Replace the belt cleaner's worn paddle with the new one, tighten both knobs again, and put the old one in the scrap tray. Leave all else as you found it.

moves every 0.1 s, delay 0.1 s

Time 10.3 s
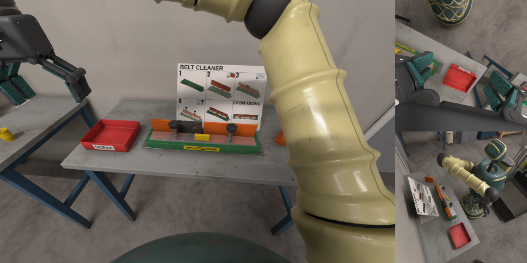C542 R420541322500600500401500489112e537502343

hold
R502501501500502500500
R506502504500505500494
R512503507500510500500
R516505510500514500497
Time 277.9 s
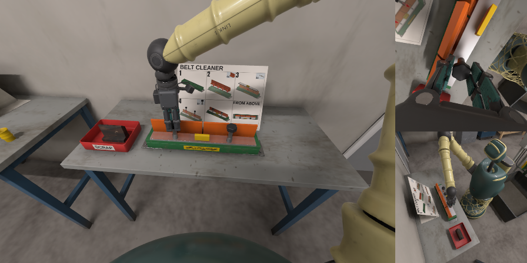C542 R477586357500600501508501400038e580479320

hold
R500500499500502500521
hold
hold
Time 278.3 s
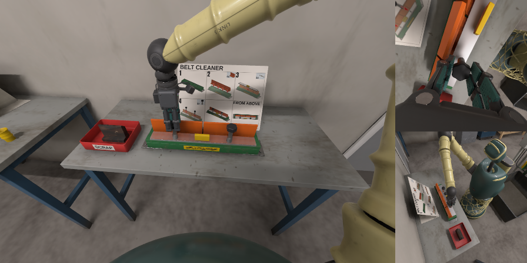C542 R477586357500600501505501400047e579478319

hold
R499499500
R499496500
R500493500
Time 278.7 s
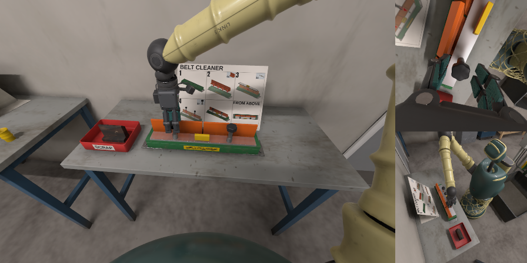C542 R477586357500600501504501400059e579478319

R500488501
R500483500
R500480499e507498496
R499479497500500500506
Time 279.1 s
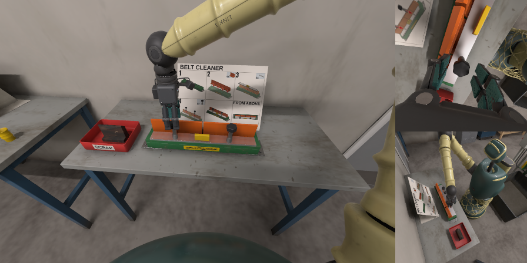C542 R477581357500600501504501400058e580477317

R498479494
R496477490499500500517
R494475483
R493475477500500500528
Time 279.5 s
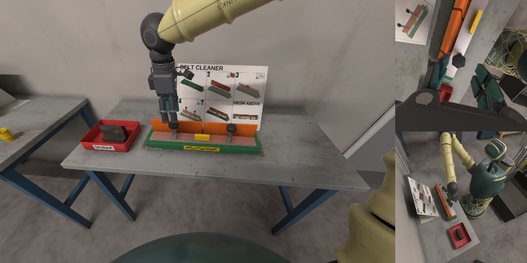C542 R476572354500600500504500400059e582475314

R493477474
R494478475500500500510
R494478476
R493476476500500500509
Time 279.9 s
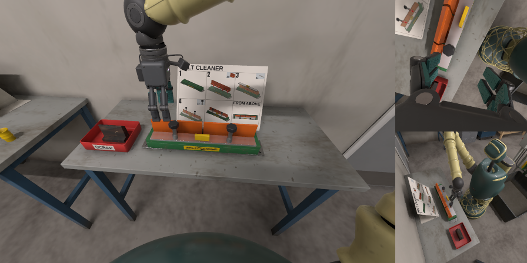C542 R474561344500600501504501400099e583470307

R492476476
R492478478499500500503
R495484485
R496490491
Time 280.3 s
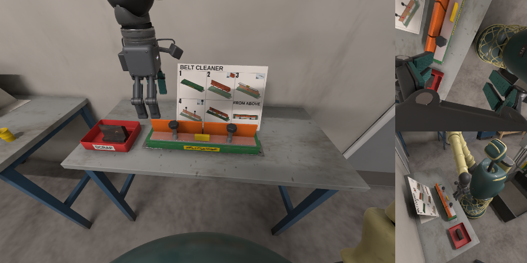C542 R471551334500600501504501400112e582466300

R498496496
hold
hold
R500500500
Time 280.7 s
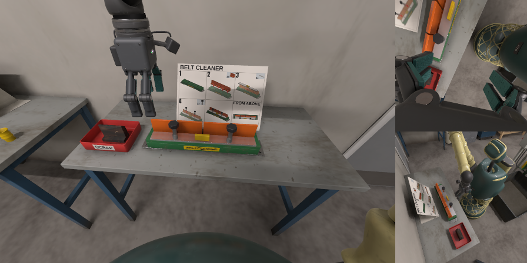C542 R470549331500600500504500400112e582465298

hold
hold
hold
hold
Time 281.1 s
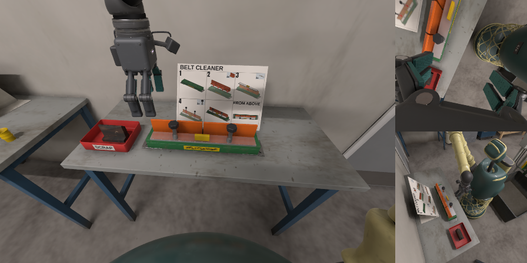C542 R470549331500600500504500400112e582465298

hold
hold
hold
hold
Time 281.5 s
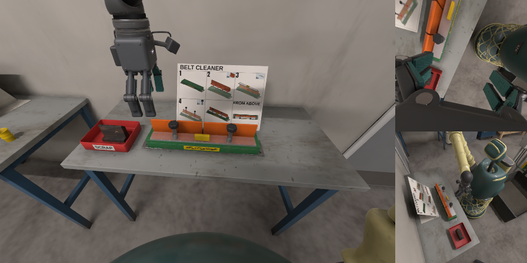C542 R470549331500600500504500400112e582465298

done
